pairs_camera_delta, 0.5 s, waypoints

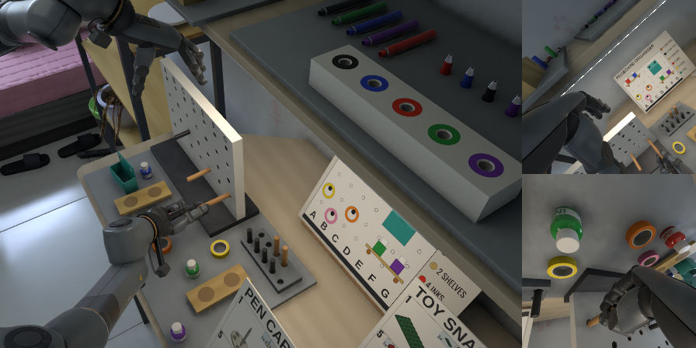R -135 81 1063, 82 -40 40, -37 15 91, 1, tips 17 37 123, 24 52 124, 6 57 125, -14 43 57. L -165 -162 828, 0 69 73, -90 32 -30, 96, tips 17 13 122, 29 -106 123, 6 -107 125, -18 -107 121. Camera 921, 0 -69 -73

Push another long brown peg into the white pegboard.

R: position x=+9 y=-5 z=+4 grip=-1 thumb thumb_x=-1 thumb_y=+8 thumb_z=-2 index index_x=+0 index_y=-1 index_z=-1 middle middle_x=+0 middle_y=-7 middle_z=-3 ring ring_x=+0 ring_y=+0 ring_z=+0 | L: position x=+0 y=+0 z=+0 rotation rx=+0.0 ry=+0.0 rz=+0.0
